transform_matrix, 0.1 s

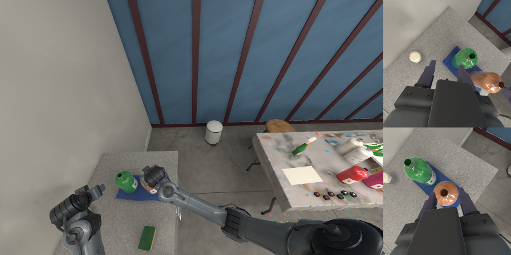R 588 -18 389, 56 11 -82, 19 -98 0, 56. L 635 217 429, 58 -3 -82, -5 -100 0, 56. Base. Head -36 48. Camera 224 -46 1078, 54 -39 -74, -59 -81 0
right matrix: 0.803 0.194 0.564 0.588 0.156 -0.981 0.114 -0.018 0.575 -0.004 -0.818 0.389; gripper: 0.056
left matrix: 0.817 -0.047 0.575 0.635 -0.037 -0.999 -0.028 0.217 0.576 0.001 -0.817 0.429; gripper: 0.056
base: 0.000 0.000 0.000
head: -0.628 0.839

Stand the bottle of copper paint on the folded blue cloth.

right matrix: 0.799 0.219 0.560 0.571 0.177 -0.976 0.129 -0.049 0.575 -0.004 -0.818 0.408
left matrix: 0.817 -0.046 0.575 0.635 -0.037 -0.999 -0.027 0.217 0.576 0.001 -0.817 0.429
